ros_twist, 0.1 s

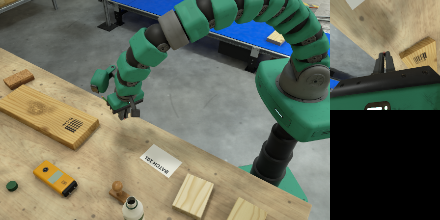R 697 -5 94, 16 -19 -97, 90 43 7, 7. Camera 687 680 792, -14 -69 -71, -98 20 0

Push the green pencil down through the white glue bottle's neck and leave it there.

twist: {linear: {x: 0.008, y: 0.100, z: 0.200}, angular: {x: 0.65, y: 0.01, z: -0.35}}
gripper: {position: 0.000}
